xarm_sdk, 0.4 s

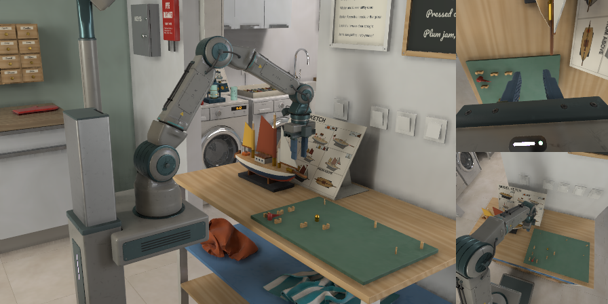R 590 -60 187, 1 0 -100, 100 1 1, 36. Camera -511 -1269 671, 53 80 -28, 84 -55 0
arm.set_servo_cartesian([590.0, -59.8, 186.8, 179.5, -0.1, 90.8])
arm.set_gripper_position(279)

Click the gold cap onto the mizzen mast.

arm.set_servo_cartesian([558.4, -149.3, 134.7, 179.5, -0.1, 90.1])
